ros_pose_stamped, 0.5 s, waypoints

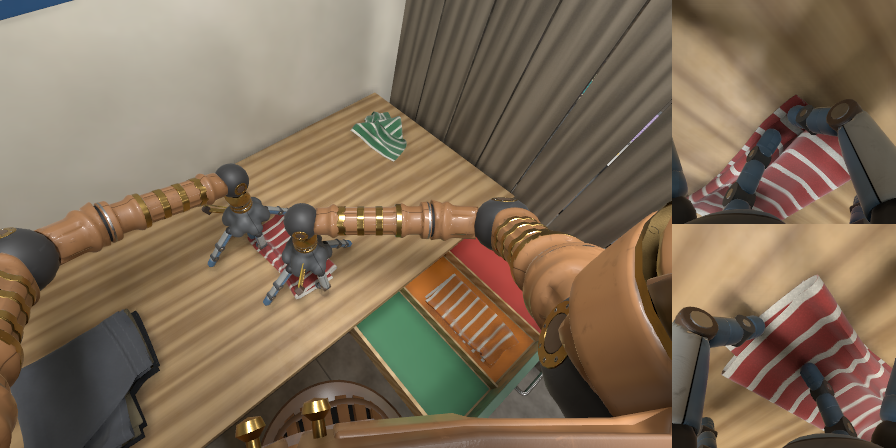R 516 -50 839, 0 0 -100, 92 40 0, 63, tips 0 -41 179, 146 0 157, 0 41 179, -146 0 158. L 674 91 840, 0 0 -100, 91 41 0, 19, tips 0 19 179, 146 0 158, -1 -19 179, -146 0 158. Base. Head -15 57. Camera 105 -18 1738, 52 -14 -84, -26 -97 0
right_pose: {position: {x: 0.5157, y: -0.0502, z: 0.8392}, orientation: {x: 0.546, y: 0.837, z: 0.001, w: 0.002}}
right_gripper: {position: 0.0626}
right_thumb: {thumb_x: 0.0000, thumb_y: -0.0410, thumb_z: 0.1788}
right_index: {index_x: 0.1459, index_y: -0.0001, index_z: 0.1575}
right_middle: {middle_x: 0.0002, middle_y: 0.0412, middle_z: 0.1790}
right_ring: {ring_x: -0.1458, ring_y: 0.0000, ring_z: 0.1576}
left_pose: {position: {x: 0.6742, y: 0.0913, z: 0.8400}, orientation: {x: -0.544, y: -0.839, z: -0.001, w: 0.000}}
left_gripper: {position: 0.0191}
left_thumb: {thumb_x: 0.0000, thumb_y: 0.0193, thumb_z: 0.1786}
left_index: {index_x: 0.1456, index_y: 0.0000, index_z: 0.1576}
left_middle: {middle_x: -0.0010, middle_y: -0.0194, middle_z: 0.1791}
left_ring: {ring_x: -0.1459, ring_y: -0.0002, ring_z: 0.1577}
base: {forward: 0.0000, left: 0.0000, turn_left: 0.000}
head: {pan: -0.261, tilt: 0.995}

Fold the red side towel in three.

right_pose: {position: {x: 0.5157, y: -0.0503, z: 0.8376}, orientation: {x: 0.547, y: 0.837, z: 0.001, w: 0.003}}
right_gripper: {position: 0.0645}
right_thumb: {thumb_x: 0.0000, thumb_y: -0.0424, thumb_z: 0.1796}
right_index: {index_x: 0.1464, index_y: -0.0001, index_z: 0.1578}
right_middle: {middle_x: -0.0008, middle_y: 0.0420, middle_z: 0.1788}
right_ring: {ring_x: -0.1461, ring_y: 0.0000, ring_z: 0.1573}
left_pose: {position: {x: 0.6727, y: 0.0951, z: 0.8429}, orientation: {x: -0.543, y: -0.840, z: -0.001, w: 0.002}}
left_gripper: {position: 0.0306}
left_thumb: {thumb_x: 0.0000, thumb_y: 0.0274, thumb_z: 0.1797}
left_index: {index_x: 0.1459, index_y: 0.0000, index_z: 0.1574}
left_middle: {middle_x: 0.0015, middle_y: -0.0270, middle_z: 0.1789}
left_ring: {ring_x: -0.1460, ring_y: -0.0002, ring_z: 0.1579}
